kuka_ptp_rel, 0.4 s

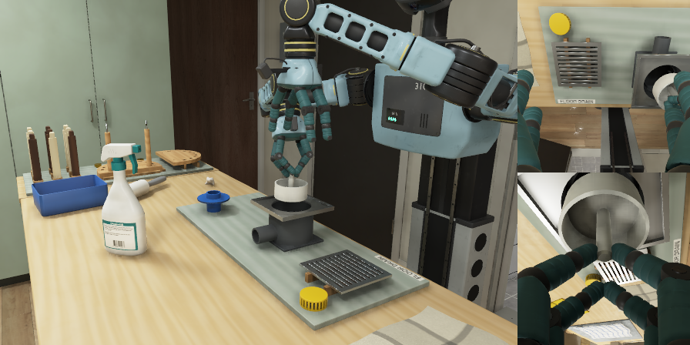R joints 75 40 -68 113 -96 83 89, 453 -51 193, 12 35 -93, -94 34 0, 8, tips 19 -11 130, 19 13 131, -19 5 128, -19 -5 128. L joints 100 16 -72 64 -90 113 -41, 544 94 324, 0 0 -100, 0 -100 0, 112, tips 19 66 131, 19 -66 131, -19 -66 131, -19 66 131. Torso joints 783. Base. Camera 1025 765 458, -49 -83 -26, -86 50 0

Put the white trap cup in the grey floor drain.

R: PTP_REL {A1 -2.86, A2 -0.57, A3 -2.28, A4 -0.87, A5 -3.53, A6 -3.07, A7 -0.64}
R: GRIP(0.0)
L: PTP_REL {A1 -0.02, A2 0.04, A3 0.00, A4 -0.02, A5 -0.01, A6 -0.01, A7 -0.06}
